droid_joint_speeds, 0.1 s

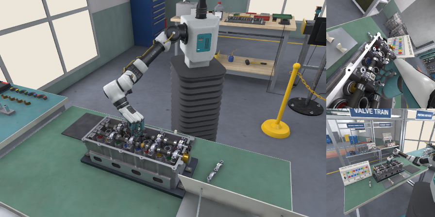R joints 27 52 85 76 -81 -59, 511 -472 175, 19 -10 -98, 59 81 3, 12, tips 15 32 125, 24 58 126, 6 59 125, -10 40 60, -21 38 54. Torso joints 365. Base. Camera 1312 -482 853, -81 14 -57, 19 98 -3

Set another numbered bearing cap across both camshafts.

[0.00, -0.07, -0.08, -0.06, 0.02, -0.07, 1.00, 0.000, 0.000, 0.000, 0.000, 0.000, 0.000, 0.000, 0.000, 0.000, 0.000, 0.000, 0.000, 0.000, 0.000, 0.000, 0.000, 0.000, 0.000, 0.00]
